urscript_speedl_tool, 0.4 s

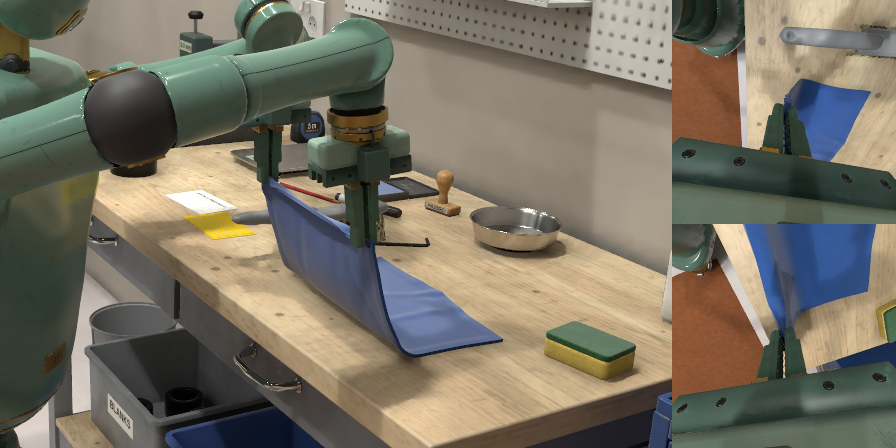R 54 401 1216, 11 99 3, 89 -11 44, 5. L -74 403 1469, 3 100 -1, 90 -2 44, 4. Camera 1459, 2 31 95, 100 -5 0

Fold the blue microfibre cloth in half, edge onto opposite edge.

speedl(in_tool([-0.003, 0.153, 0.129, -0.41, 0.02, 0.03]), a=5) # right
rq_move(255) # right
speedl(in_tool([-0.007, 0.183, 0.113, 0.04, 0.02, 0.04]), a=5) # left
rq_move(255) # left
